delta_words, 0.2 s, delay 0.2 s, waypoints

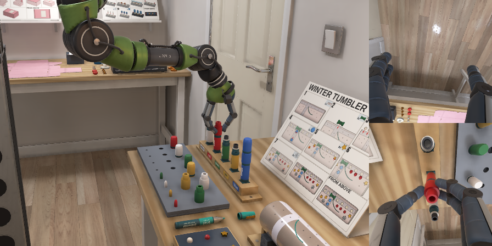R 118 417 1154, -1 100 0, -96 -1 -28, 16, tips 0 -17 145, 12 16 146, -12 17 146. L -472 280 1875, 0 100 0, -93 0 -36, 126, tips 0 75 145, 12 -74 147, -12 -74 147. Base. Camera 519, 1 33 94, 100 -2 0

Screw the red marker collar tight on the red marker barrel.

R left 1 cw 18 close 14t500510496i500491497m500490497 L right 1 tipaway 0 B500500500
